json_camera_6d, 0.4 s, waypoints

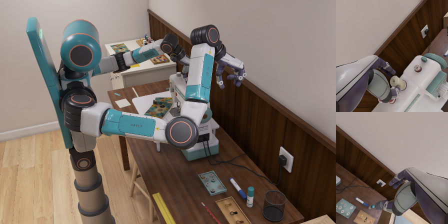R 224 -103 1184, 6 86 50, 95 -21 25, 44, tips 15 18 122, 23 77 123, 6 77 123, -9 31 78, -19 32 70. L 123 -153 1606, 5 86 50, -100 8 -3, 38, tips 15 -22 122, 23 -74 123, 7 -75 123, -8 -31 78, -18 -32 70. Camera 1057, -6 -86 -50
{"right": {"position": [0.224, -0.103, 1.184], "rotation": [-0.322, -0.458, 0.829, 0.945, -0.206, 0.253], "gripper": 0.044, "thumb": [0.015, 0.018, 0.122], "index": [0.023, 0.077, 0.123], "middle": [0.006, 0.077, 0.123], "ring": [-0.009, 0.031, 0.078], "little": [-0.019, 0.032, 0.070]}, "left": {"position": [0.123, -0.153, 1.606], "rotation": [0.069, 0.497, -0.865, -0.996, 0.080, -0.034], "gripper": 0.038, "thumb": [0.015, -0.022, 0.122], "index": [0.023, -0.074, 0.123], "middle": [0.007, -0.075, 0.123], "ring": [-0.008, -0.031, 0.078], "little": [-0.018, -0.032, 0.070]}}

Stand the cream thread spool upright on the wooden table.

{"right": {"position": [0.224, -0.103, 1.184], "rotation": [-0.322, -0.458, 0.829, 0.945, -0.206, 0.253], "gripper": 0.044, "thumb": [0.015, 0.018, 0.122], "index": [0.023, 0.077, 0.123], "middle": [0.006, 0.077, 0.123], "ring": [-0.009, 0.031, 0.077], "little": [-0.018, 0.032, 0.071]}, "left": {"position": [0.123, -0.141, 1.612], "rotation": [0.068, 0.497, -0.865, -0.996, 0.080, -0.033], "gripper": 0.025, "thumb": [0.015, -0.028, 0.122], "index": [0.023, -0.065, 0.123], "middle": [0.007, -0.069, 0.123], "ring": [-0.009, -0.031, 0.078], "little": [-0.018, -0.032, 0.071]}}
